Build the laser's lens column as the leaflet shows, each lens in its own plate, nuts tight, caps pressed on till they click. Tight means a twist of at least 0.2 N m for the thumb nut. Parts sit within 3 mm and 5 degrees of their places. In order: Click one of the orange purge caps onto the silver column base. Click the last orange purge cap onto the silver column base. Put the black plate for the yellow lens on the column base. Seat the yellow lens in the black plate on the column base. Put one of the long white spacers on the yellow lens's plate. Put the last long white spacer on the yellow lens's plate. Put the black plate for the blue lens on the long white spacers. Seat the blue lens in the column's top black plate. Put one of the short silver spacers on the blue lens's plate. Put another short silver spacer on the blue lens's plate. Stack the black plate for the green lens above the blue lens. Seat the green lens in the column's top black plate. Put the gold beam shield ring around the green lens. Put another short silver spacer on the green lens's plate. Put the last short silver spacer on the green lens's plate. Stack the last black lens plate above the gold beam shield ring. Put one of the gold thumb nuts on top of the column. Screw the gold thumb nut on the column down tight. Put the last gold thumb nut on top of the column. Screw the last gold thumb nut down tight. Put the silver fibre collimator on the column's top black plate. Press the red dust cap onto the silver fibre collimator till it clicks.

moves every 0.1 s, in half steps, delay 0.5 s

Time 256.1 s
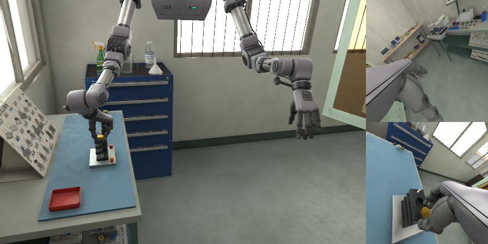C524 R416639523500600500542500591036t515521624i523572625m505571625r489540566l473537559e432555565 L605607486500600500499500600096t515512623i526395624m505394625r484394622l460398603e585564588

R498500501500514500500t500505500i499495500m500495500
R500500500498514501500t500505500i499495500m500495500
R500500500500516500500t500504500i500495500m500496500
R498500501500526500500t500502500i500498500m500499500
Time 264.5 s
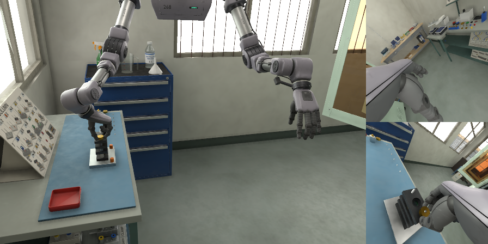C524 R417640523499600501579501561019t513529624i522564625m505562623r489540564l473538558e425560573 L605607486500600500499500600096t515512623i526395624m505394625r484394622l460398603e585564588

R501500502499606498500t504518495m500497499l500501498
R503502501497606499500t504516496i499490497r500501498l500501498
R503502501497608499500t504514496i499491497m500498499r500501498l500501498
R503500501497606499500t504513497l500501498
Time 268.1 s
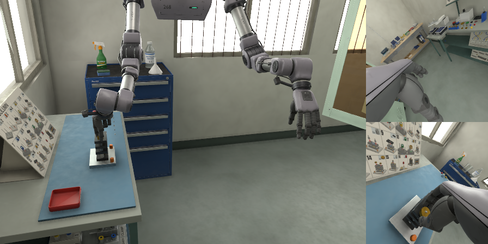C524 R416639523500600499439501579023t516527624i522565625m505564624r488543556l472540551e447566579 L605607486500600500499500600096t515512623i526395624m505394625r484394622l460398603e585564588

R500498500498392501500i500501500l500499505
R500498500497392499500r500500504l500499504
R500498500497394499500l500499504
R499498498497392499500r500500502
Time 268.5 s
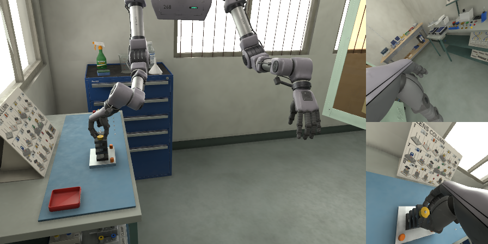C524 R417639523501600500400501502035t516522624i523572625m505571624r488541560l472539553e451575599 L605607486500600500499500600096t515512623i526395624m505394625r484394622l460398603e585564588

R499498498497394499500
R499498498498394497500
R499498498498394497500
R501498497498392497500
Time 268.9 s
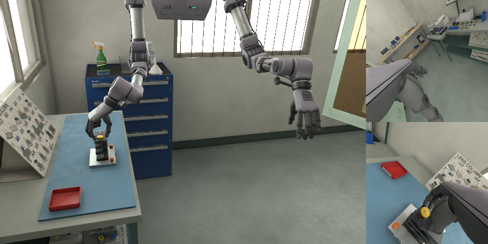C524 R417639523500600501428501431036t515521624i523572625m505571625r489540565l473538559e446578618 L605607486500600500499500600096t515512623i526395624m505394625r484394622l460398603e585564588

R502500499499392498500
R500498500499394498500
R500498500500392496500
R499498498501392494500
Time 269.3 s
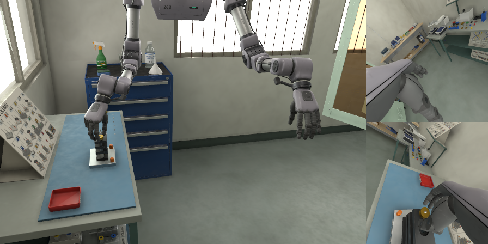C524 R417639523500600501497501400036t515521624i523572625m505571625r489540566l473538560e432578625 L605607486500600500499500600096t515512623i526395624m505394625r484394622l460398603e585564588

R500498496502392496500
R501498497501392497500
R500498500501392497500
R500500500502394499500
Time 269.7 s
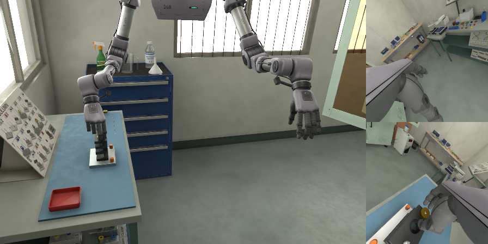C524 R417639523499600501561501421036t515521624i523572625m505571625r489540566l473538560e415574618 L605607486500600500499500600096t515512623i526395624m505394625r484394622l460398603e585564588

R502500499503394498500
R502500499503392498500
R502500499503392501500
R502500499501392502500
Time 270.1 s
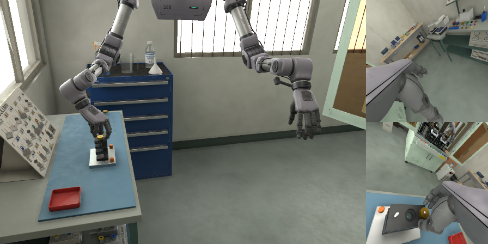C524 R417639523499600500599501488036t515521624i523572625m505571625r489540566l473538560e413569597 L605607486500600500499500600096t515512623i526395624m505394625r484394622l460398603e585564588

R502498499503400501500
R500496500503436501500
hold
R499500503502496503500
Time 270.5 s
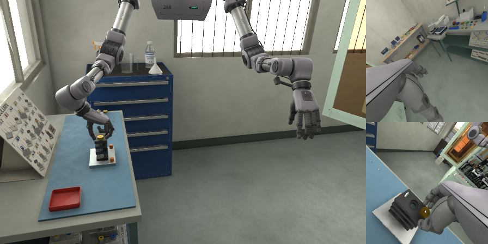C524 R417640523500600499573501569036t515521624i523572625m505571625r489540566l473538560e424561574 L605607486500600500499500600096t515512623i526395624m505394625r484394622l460398603e585564588

R502500499
hold
R500500500500500500500
Rt500502500i500498500m500498500
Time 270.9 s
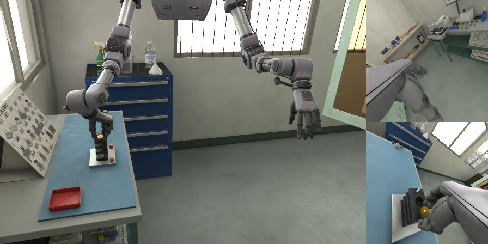C524 R416640523500600500542500591036t515521624i523572625m505571625r489540566l473538560e432556566 L605607486500600500499500600096t515512623i526395624m505394625r484394622l460398603e585564588

R500500500499506498500t500505500i500495500m500495500
R499498498499512498500t500505500m500495500
R498500501500516500500t500505500i500495500m500495500
R500500500500516500500t500504500i500495500m500495500
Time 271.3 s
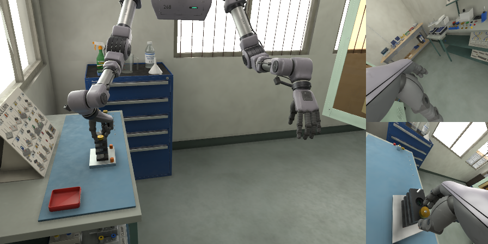C524 R417640523499600500542500591036t515521624i523572625m505571625r489540566l473538560e432555565 L605607486500600500499500600096t515512623i526395624m505394625r484394622l460398603e585564588

R500500500500516500500t500501500
R499500503500524500500t501508498i500497499m500497499r500500499l500500499
R501502502500556500500t502518494i499493497m500494496r500500497l500500497
R500502500499588498500t503525491i499490496m500491495
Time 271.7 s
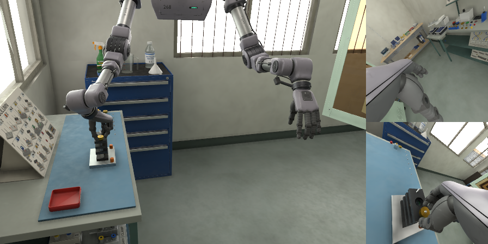C524 R417640523500600500548500588026t515526624i522567625m505566625r489540566l473538560e431556566 L605607486500600500499500600096t515512623i526395624m505394625r484394622l460398603e585564588

R498502501499602498500t503523493r500500497
R501500502499606498500t504524491i499488496m500491496r500500497l500500498
R501500502499608498500t504525491i499487496m500490496l500500498
R503500501499604498500t504524491i499488496m500491496r500500497l500500498
